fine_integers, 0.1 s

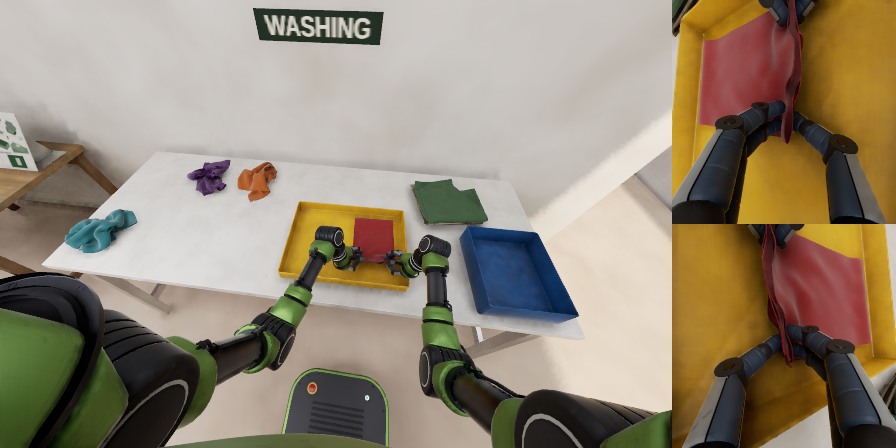R 590 -141 28, 49 47 -73, 83 0 56, 3, tips 0 -9 147, 12 10 148, -12 12 147. L 588 -12 28, 49 -47 -73, -83 0 -56, 2, tips 0 12 146, 12 -7 147, -12 -8 148. Base. Head 8 52. Camera 109 10 861, 61 9 -79, 14 -99 0
59000,-14112,2820,18621,21716,11145,263,0,-860,14670,1152,993,14789,-1151,1233,14677,58841,-1239,2843,-18641,21654,-11169,208,0,1173,14635,1151,-698,14695,-1152,-793,14765,0,0,0,1396,9073

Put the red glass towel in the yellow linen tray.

59182,-14127,2844,18631,21714,11142,0,0,640,13970,1152,-341,14222,-1152,133,14277,59020,-1258,2870,-18640,21659,-11165,0,0,-328,13935,1151,402,14195,-1151,508,14165,3,1,0,1399,9072
